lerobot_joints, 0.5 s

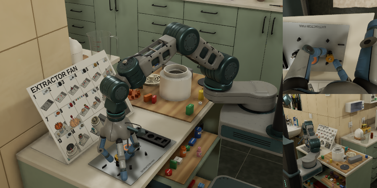R joints -28 -40 45 73 0 62 25, 387 522 46, 0 0 -100, 73 68 0, 34, tips 0 -26 157, 124 0 138, 0 26 158, -124 0 138. Torso joints 517. Base. Camera -175 1286 797, 46 -75 -47, -86 -51 -1
{"j1.pos": -27.6, "j2.pos": -40.3, "j3.pos": 44.9, "j4.pos": 72.9, "j5.pos": -0.1, "j6.pos": 62.4, "j7.pos": 25.2, "grip.pos": 21, "thumb_x.pos": 0.0, "thumb_y.pos": -26.2, "thumb_z.pos": 157.4, "index_x.pos": 123.9, "index_y.pos": 0.0, "index_z.pos": 138.3, "middle_x.pos": 0.0, "middle_y.pos": 26.4, "middle_z.pos": 157.7, "ring_x.pos": -124.4, "ring_y.pos": 0.0, "ring_z.pos": 137.8, "t1.pos": 517.3, "forward.pos": 0.0, "left.pos": 0.0, "turn_left.pos": 0.0}

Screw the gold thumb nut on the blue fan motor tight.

{"j1.pos": -27.7, "j2.pos": -40.3, "j3.pos": 45.0, "j4.pos": 72.7, "j5.pos": 0.1, "j6.pos": 62.5, "j7.pos": 23.8, "grip.pos": 12, "thumb_x.pos": 0.0, "thumb_y.pos": -17.2, "thumb_z.pos": 158.4, "index_x.pos": 127.9, "index_y.pos": 0.0, "index_z.pos": 134.3, "middle_x.pos": 0.0, "middle_y.pos": 20.4, "middle_z.pos": 158.7, "ring_x.pos": -128.3, "ring_y.pos": 0.0, "ring_z.pos": 133.8, "t1.pos": 517.3, "forward.pos": -0.1, "left.pos": 0.0, "turn_left.pos": 0.0}
